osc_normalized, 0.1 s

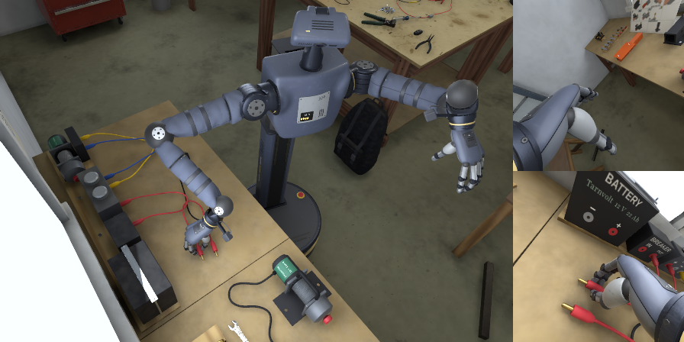R 357 -520 15, 6 0 -100, 2 -100 0, 11, tips 15 33 124, 24 59 126, 7 60 125, -10 40 60, -21 39 54. L 586 170 461, 0 0 -100, -100 0 0, 96, tips 15 12 123, 21 -106 124, 4 -106 125, -13 -107 122, -28 -104 102. Base. Camera 962 -593 1248, -56 26 -79, 36 93 5

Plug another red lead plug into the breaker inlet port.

[0.000, 0.000, 0.000, 0.000, 0.000, 0.000, 1.00, 0.000, 0.000, 0.000, 0.000, 0.000, 0.000, 0.000, 0.000, 0.000, 0.000, 0.006, -0.010, -0.002, 0.005, -0.007, 0.000, 0.000, 0.000, 0.000, 0.000, 0.000, -1.00, 0.000, 0.000, 0.000, 0.000, 0.000, 0.000, 0.000, 0.000, 0.000, 0.000, 0.000, 0.000, 0.000, 0.000, 0.000, 0.000, 0.000, 0.000]
